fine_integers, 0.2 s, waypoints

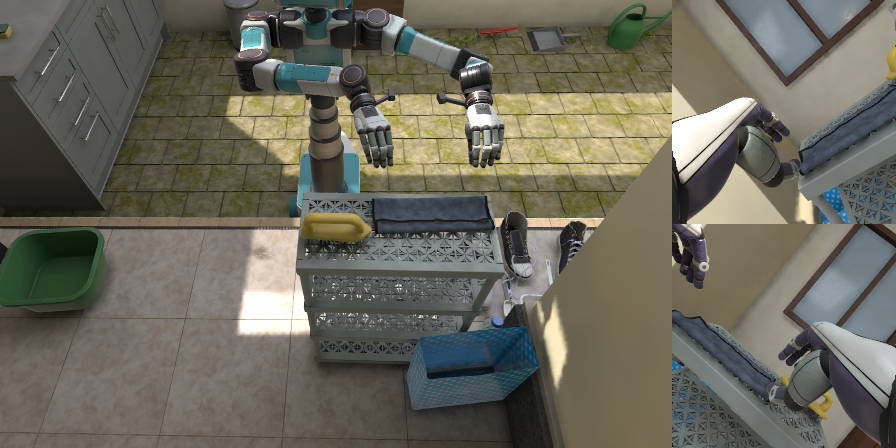R 708 195 768, 65 18 -74, 71 20 67, 38, tips 15 21 122, 21 74 123, 4 74 123, -12 74 120, -27 76 107. L 710 412 768, 67 0 -74, -74 1 -67, 38, tips 15 -21 122, 21 -74 123, 4 -74 123, -13 -74 119, -27 -76 107. Camera 1452 116 1580, -57 -3 -82, -2 100 -3
70780,19520,76780,15614,20543,7885,3831,1501,2101,12163,2100,7422,12303,396,7442,12271,-1247,7411,11969,-2709,7603,10743,70971,41195,76842,-17833,17978,-6946,3803,1517,-2093,12162,2116,-7396,12315,365,-7395,12293,-1263,-7444,11918,-2720,-7648,10736

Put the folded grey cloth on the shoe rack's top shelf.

65918,19651,78107,15459,21003,7748,3865,1470,2023,12165,2118,7342,12307,400,7389,12303,-1244,7415,11967,-2731,7550,10752,66162,41242,78036,-17982,18207,-6758,3871,1491,-2005,12210,2106,-7473,12313,369,-7399,12290,-1260,-7448,11915,-2715,-7662,10712
